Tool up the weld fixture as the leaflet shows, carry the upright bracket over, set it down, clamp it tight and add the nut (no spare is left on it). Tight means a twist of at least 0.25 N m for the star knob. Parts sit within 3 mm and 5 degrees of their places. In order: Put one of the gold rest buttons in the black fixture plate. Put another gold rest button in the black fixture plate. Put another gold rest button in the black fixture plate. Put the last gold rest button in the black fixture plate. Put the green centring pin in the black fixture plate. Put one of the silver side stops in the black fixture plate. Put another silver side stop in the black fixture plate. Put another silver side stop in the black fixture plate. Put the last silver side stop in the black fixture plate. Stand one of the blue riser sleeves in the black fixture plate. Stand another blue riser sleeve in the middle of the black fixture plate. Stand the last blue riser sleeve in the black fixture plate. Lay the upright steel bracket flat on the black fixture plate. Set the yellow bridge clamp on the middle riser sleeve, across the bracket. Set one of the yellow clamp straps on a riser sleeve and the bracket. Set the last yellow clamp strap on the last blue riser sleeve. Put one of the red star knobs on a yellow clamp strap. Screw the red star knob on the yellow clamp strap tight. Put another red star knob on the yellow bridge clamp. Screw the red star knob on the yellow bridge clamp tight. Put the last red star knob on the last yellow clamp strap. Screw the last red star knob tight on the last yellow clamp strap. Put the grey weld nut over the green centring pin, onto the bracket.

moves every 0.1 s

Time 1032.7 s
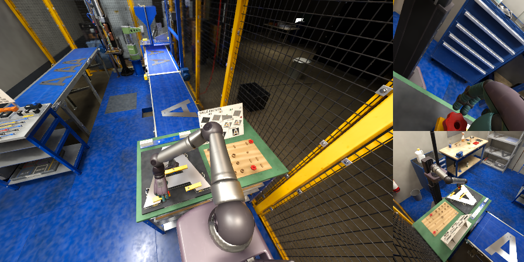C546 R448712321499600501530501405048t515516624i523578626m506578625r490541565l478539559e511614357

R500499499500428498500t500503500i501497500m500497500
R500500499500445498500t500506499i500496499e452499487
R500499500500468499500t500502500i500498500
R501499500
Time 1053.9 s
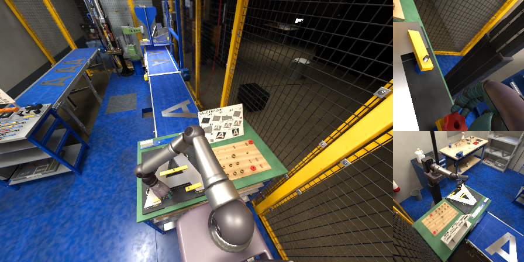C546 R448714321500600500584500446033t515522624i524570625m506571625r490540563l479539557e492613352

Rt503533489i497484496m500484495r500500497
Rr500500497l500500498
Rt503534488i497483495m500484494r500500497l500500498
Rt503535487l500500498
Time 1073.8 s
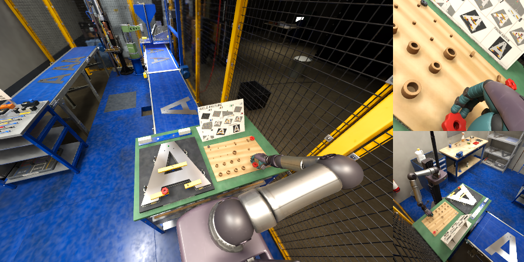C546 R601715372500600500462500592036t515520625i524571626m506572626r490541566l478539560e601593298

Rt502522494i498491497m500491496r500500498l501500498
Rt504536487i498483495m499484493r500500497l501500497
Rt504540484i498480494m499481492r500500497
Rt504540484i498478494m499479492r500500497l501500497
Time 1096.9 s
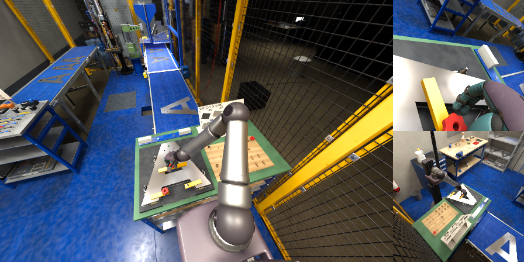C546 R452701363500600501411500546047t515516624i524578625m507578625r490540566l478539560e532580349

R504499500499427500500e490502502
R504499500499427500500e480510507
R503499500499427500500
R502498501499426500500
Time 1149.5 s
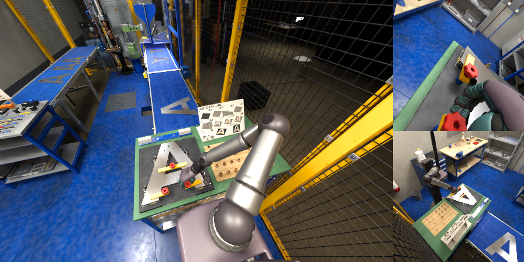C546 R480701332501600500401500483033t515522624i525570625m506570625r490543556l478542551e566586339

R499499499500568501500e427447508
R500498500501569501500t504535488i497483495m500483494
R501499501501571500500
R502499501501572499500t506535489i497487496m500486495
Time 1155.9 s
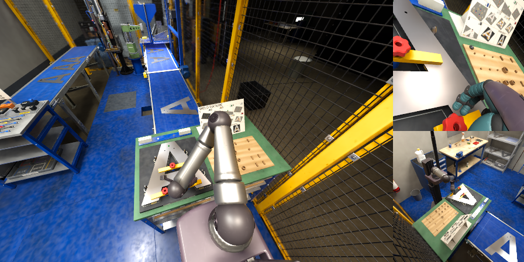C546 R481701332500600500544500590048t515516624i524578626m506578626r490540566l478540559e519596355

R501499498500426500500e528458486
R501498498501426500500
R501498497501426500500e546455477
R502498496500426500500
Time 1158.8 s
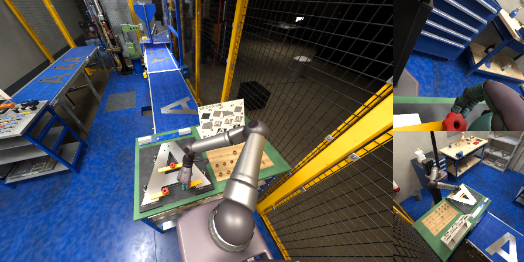C546 R481702332500600500471500404034t515522624i524570625m507572625r490540561l479540555e559603348

Rr500500497l500500498
hold
Rr500501497l500501498
R500499499500514501500
R500500499500535501500t503529491i498483495m499487495l500501498
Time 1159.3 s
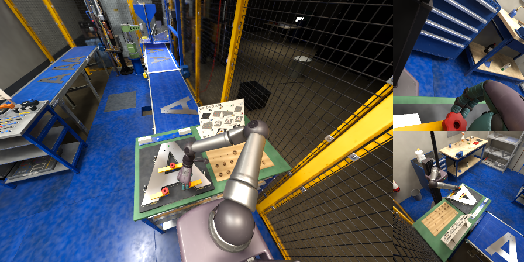C546 R481702331500600500468500405034t515522624i524570625m507572625r490541558l479541552e559603348

R500499499500554500500t503533488i497481494m499485494r500501499
R500499500500565500500t503531490i497483495m499486495l500501499
R500499500500568500500t503527492i498485496m500488496r500501499
R500499499500568501500r499501499
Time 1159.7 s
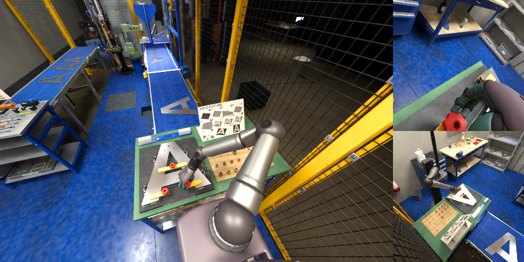C546 R480702331501600500417501444034t515522624i524570625m506572625r490542556l478542551e569594340

R500500499500568501500t504533489i497481495m500485495r499502499
R499499499500567502500t504537486i497480494m499483494
R499499500500568502500t505539484i497479493m499482493e421451511
R499498501501569501500i497480493e421474516
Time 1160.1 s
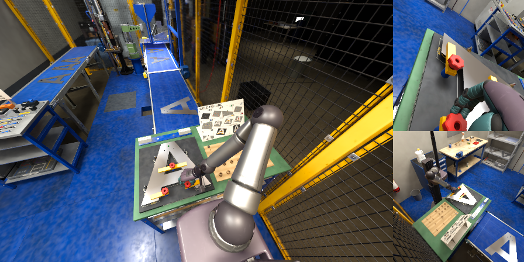C546 R480702331499600498401499517033t513521624i525568625m506571624r490543556l478542551e553575340

R500499502501570499500t508540485i497482494m500484494
R502499502502570498500t509540485i497483494e436516525
R503499501502570498500t509539485i497484494m500486494
R503499500501569498500t507537486i497485495m500487495
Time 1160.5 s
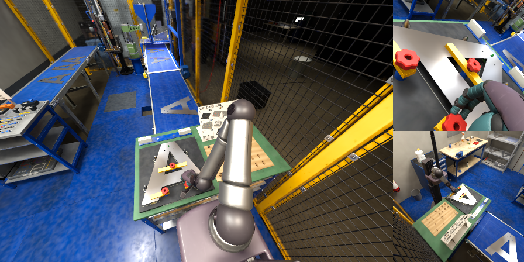C546 R480702332498600499443500582033t514521624i524567625m506570624r490543556l478542551e533577347

R503499499501569498500t506536487m500488495e453541521
R502499499500569498500t505535488
R501499498500570498500t504535488m499488496e470542515
R501499498500570499500
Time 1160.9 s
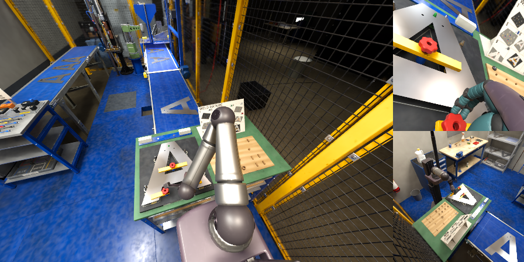C546 R481702332498600500508500600033t516521624i524568625m506570624r490543556l478542551e521590354

R501499498500570499500
R501499498500570499500e497533508
R501499498499571499500
R500499498499571500500
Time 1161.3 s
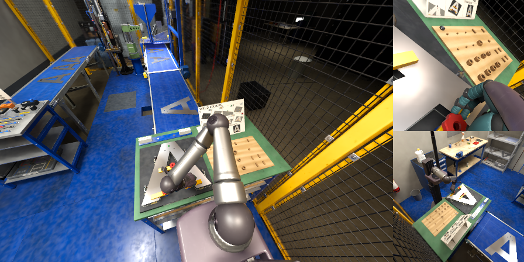C546 R481702332499600501576500565033t516521624i523568625m505570625r490543556l478542551e519601356

R500499498499571500500e520526504
R500499498499571500500
R500499498499571501500
R500499499499571501500e542518499
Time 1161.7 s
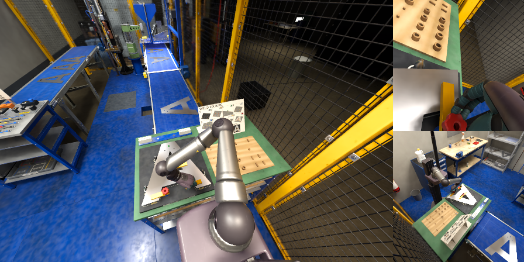C546 R481702332500600501598500481033t516521624i523569625m505570625r490543556l478542551e526608357

R500499499499571501500t503534488
R500499499499571501500
R499499499499571501500e556511489
R499499499499571501500
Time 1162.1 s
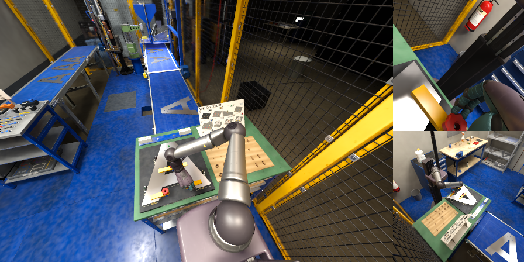C546 R482702331501600501555501417033t514521624i523568625m505570625r490543556l478542551e542613355

R499499499499571502500e566509478
R499498500500571502500
R499498500500571502500t506535488m500486495
R498498500500571502500
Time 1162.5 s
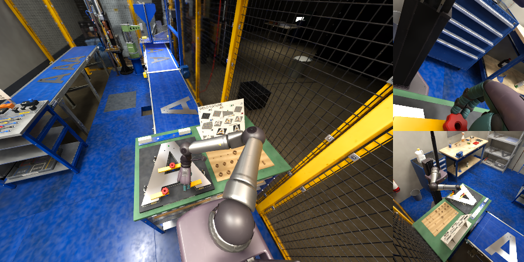C546 R481701331501600501480501402033t510522624i524568625m505572625r490543556l478542551e562613348

R498498500500561502500t510534488e552493467
R498498501500541502500
hold
Rt515532489m500484494
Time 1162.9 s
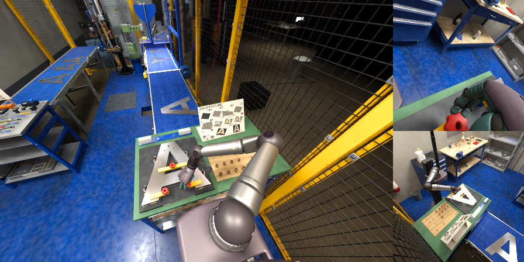C546 R481702331500600500433500426032t507523623i525568625m506572625r490543556l478542551e574612340

hold
hold
Rt513526493i497487496m499487496
Rt505510499i499495499m500495499
Rt500499500i500501500m500501500
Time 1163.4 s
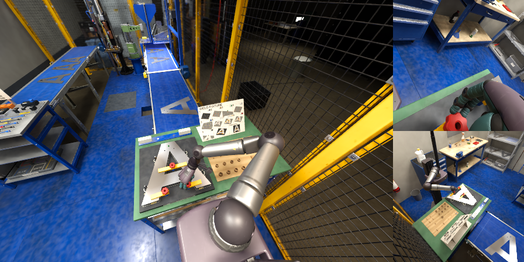C546 R481702331500600500432500427034t508522624i526569625m506573625r490543556l478542551e575612340

Rt500497500i500503500m500503500
Rt500496500i499505500m500504500
Rt503491500i499509500m500509500r500499502l500499501
Rt505494501i498508500m500505500r500498506l501498505
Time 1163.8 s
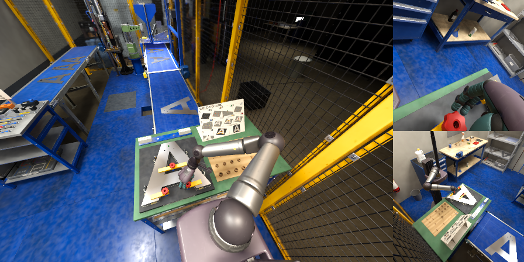C546 R481702332500600500431500427044t508518624i525575626m506578626r490543556l478542551e575612339

Rt505497501i499504500m500501500r500499504l500499504
R500498499t504497501i499503500m500501500r501497504l501498504
R500491499t503498500m500501500r500498504l501498503
R500483499l501499503
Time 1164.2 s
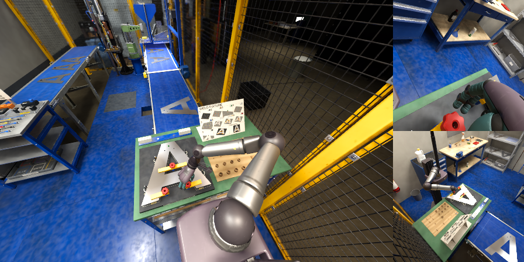C546 R481701332500600500431500427054t514513625i524581626m506581625r490539562l479539557e575611339

R500474499r500500502
R500470499r500500502l500500501
R500470499r500501502l500500501
R500474498
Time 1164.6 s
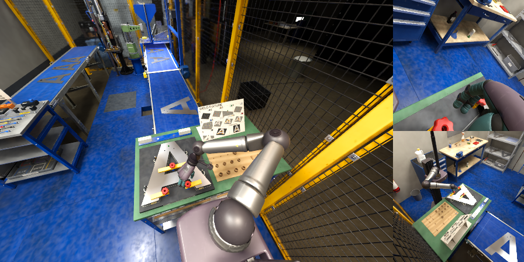C546 R481691332500600500431500427054t515512624i524581626m506581625r490540566l479538559e576606338

R500483499
R500491499
hold
hold
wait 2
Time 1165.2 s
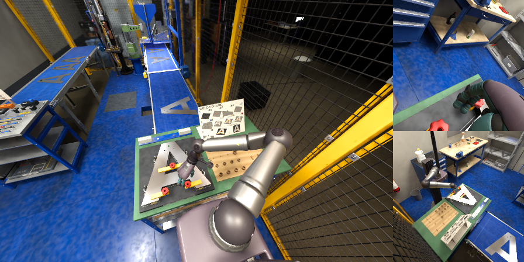C546 R481688332500600500431500427054t515512624i524581626m506581625r490540566l479539559e577603337

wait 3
Ri500501500
Rt500495501i498506501m499491497
Rt500486501i495515501m499474482
Rt500480500i494520499m499466463
Rt501482498i494516497m500474459
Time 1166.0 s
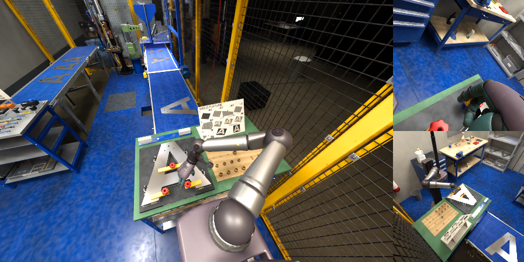C546 R481688332500600500431500427065t515495625i519600626m505549597r490540566l479539559e577603337

Rt500489498i497509498m501489471
Ri498503499m501499487
Rm501500494
Rm500500497
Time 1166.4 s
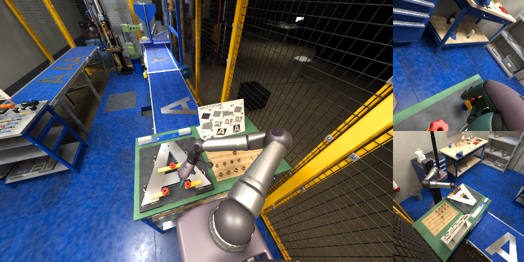C546 R481688332500600500431500427072t515488623i516605624m506544576r490540566l479539559e577603337

R502500504500502500500t500515501i499490501
R508500516500505500500t500516500i499489501
R515499532500508500500t500514498i499487500
R522499547500511500500t500509492i500487490
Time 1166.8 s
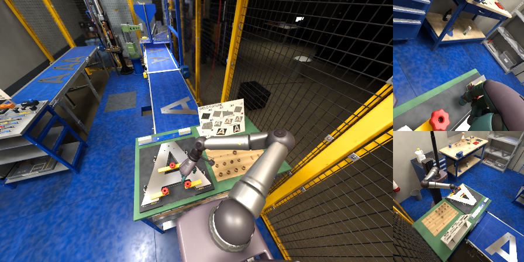C546 R483688338500600500427500432047t515505622i515591625m506544574r490540566l479539559e579604335

R526499556500513500500t501511485i501487485
R528499560500514500500t501509486i502490485
R529499562500515500500t501511490i501491491
R529499563500515500500t500505498i500500501
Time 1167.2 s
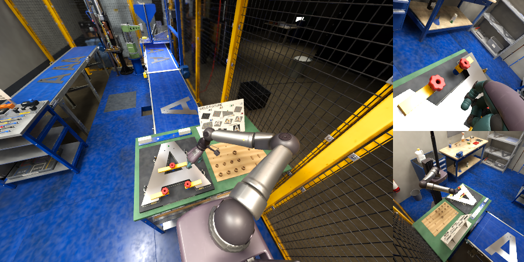C546 R492688358499600500417499444026t516518607i516575608m506544574r490540566l479539559e583605332

R529499563501515500500t500510497i501493497m500500498r500500498l500501499
R529500563501515500500t501503499i501495499m500499500r500499500l500500501e500511502
R529499563501515500500t500502499i500499498m500500501r500500501e498512504
R529499562500515499500i500499500m500500501r500500501
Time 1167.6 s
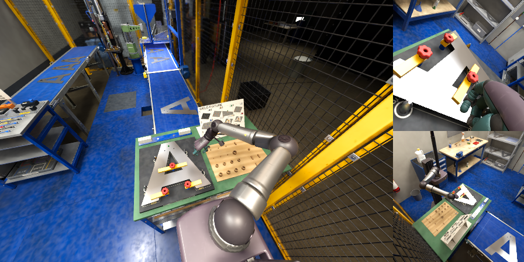C546 R502688379499600500409499459020t517523606i517572607m506543574r490540566l478539560e583609332

R529499562500515499500i500499500
R529499562500515499500t500504499i501491498m500500498r500500499l501501499
R529501562501515500500t500501500i500499500m501500500r500501500l501500500
R528505562501515500500m500500501r500501500
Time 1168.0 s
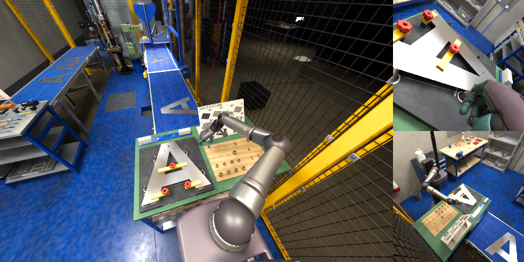C546 R511688400499600500403499475016t516525606i517568607m507543574r490540566l479539560e579612336

R526513557501514500500m500500501r500500501
R521525547501511500500
R515538533501508499500
R509548519501505499500r500500499
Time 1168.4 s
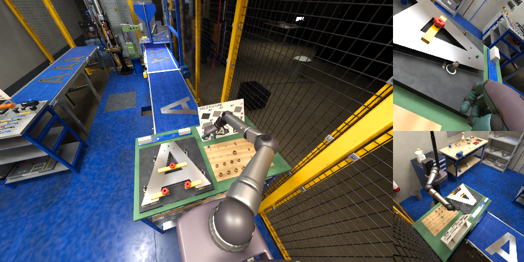C546 R518695414499600500401499486018t516524606i517570607m506543574r490540567l479539560e573619341

R505550509
R501545503
R500533500
R499520499
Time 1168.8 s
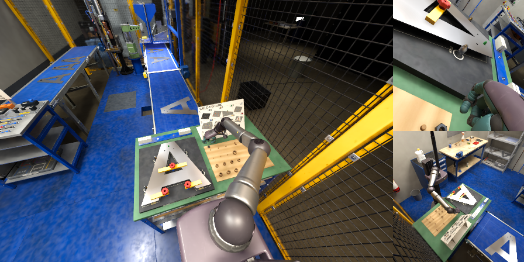C546 R519711416500600500401500489018t516524606i517570607m506543574r490540566l479539560e569629343

hold
R500502499
hold
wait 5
R500507499
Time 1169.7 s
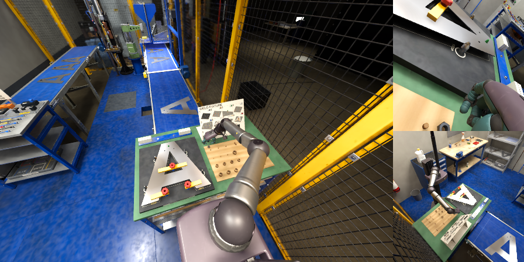C546 R519712416500600501401500489018t516524606i517570607m506543574r490540566l479539560e568630343

R500516499500499500500
R500522499
R500522499
R500521499
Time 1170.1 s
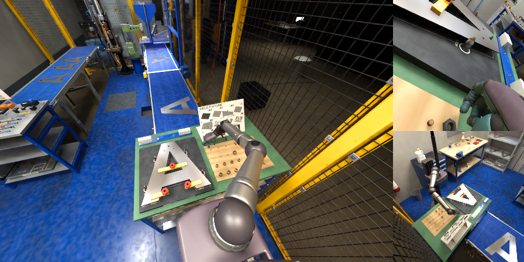C546 R519718416500600500401500488018t516524606i517570607m506543574r490540566l479539560e566634344

R501519499
R500513499
hold
hold
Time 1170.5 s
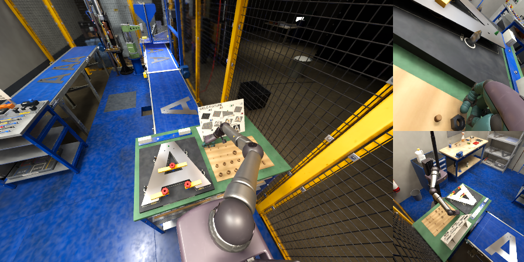C546 R519723416500600500401500488018t516524606i517570607m506543574r490540566l479539560e564637344

Rt501505500i500496501
hold
Ri501496501
Ri501495500
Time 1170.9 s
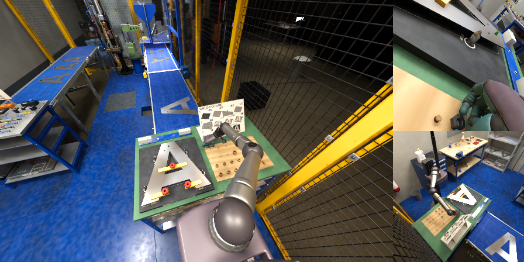C546 R519723417500600500401500488012t517529606i517566607m506543574r490540566l479539560e564637344

Rt500501500
Rt500502500i500495500
Rt500498500i499500500
Rt500501499i500498499m500500499r500500499l500501499
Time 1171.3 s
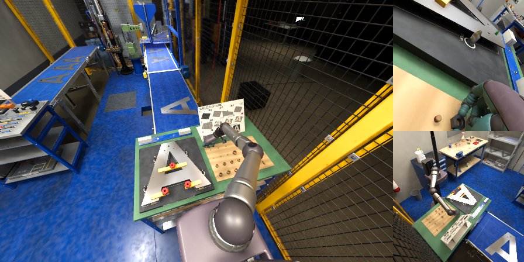C546 R519723417500600500401500488009t517529606i518563607m506543574r490540566l479539560e564637344

Rt501504498i501496498m500500497r500500497l500500497
Rt501505498i501495498
Rm500500497r500500497l501500497
Rt500505498i501494498m500500497r500500497l501501497
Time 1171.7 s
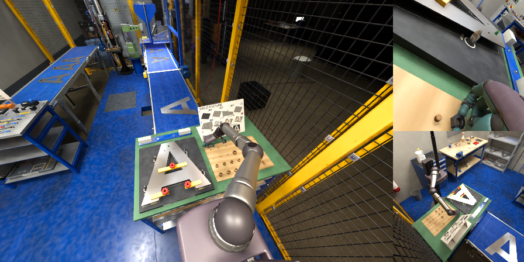C546 R519723417500600500401500488008t518530606i518562607m506543571r490540562l479539556e564637344

Rm500500497r500500497
Rm500500497r500500497l500500498
Rm500500497r500500497l500500498
hold
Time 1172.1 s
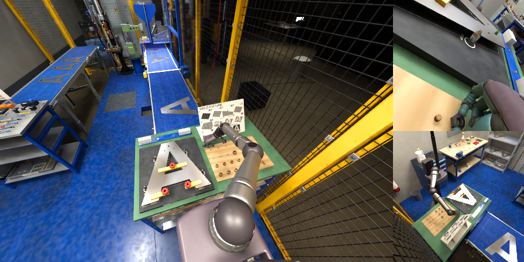C546 R519723417500600500401500488007t518531606i518563607m506544567r490540559l479540554e564637344

Rm500500497r500501498l500501498
R500494498
R500483498
R500466499m500501498r499501499l500501499
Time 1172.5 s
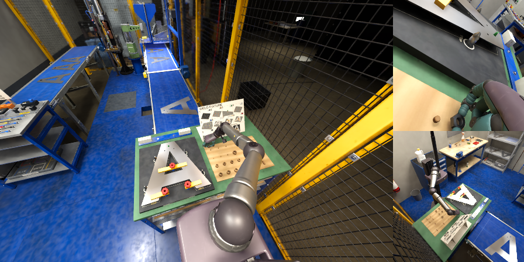C546 R519722416500600500401500488007t518531606i518563607m506544564r490541557l479540552e565636344

R499450499
R496439498
R490433498500501500500r500502499
R476439497499504500500
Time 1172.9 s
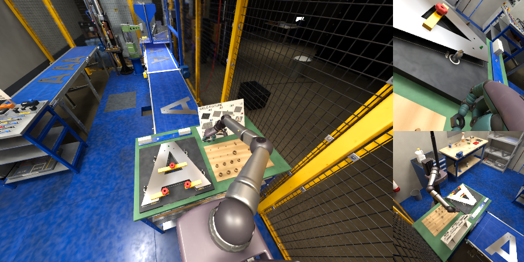C546 R518701416500600501401500488008t518531606i518563607m506545563r490543556l478541551e570625343

R459451495499507500500
R442469494500510500500
R432483493500512500500
R428492493500513501500
